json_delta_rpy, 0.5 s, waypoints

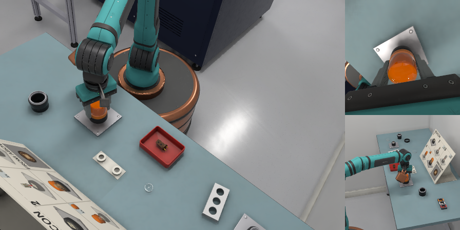R 554 354 43, 0 0 -100, 100 -8 0, 56. Camera 876 900 854, -49 -38 -78, -74 65 15

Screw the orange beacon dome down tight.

{"arm": {"position": {"x": -0.1, "y": -0.1, "z": -0.4}, "rotation": {"roll": -0.1, "pitch": 0.1, "yaw": 0.0}, "grip": 0.67}}
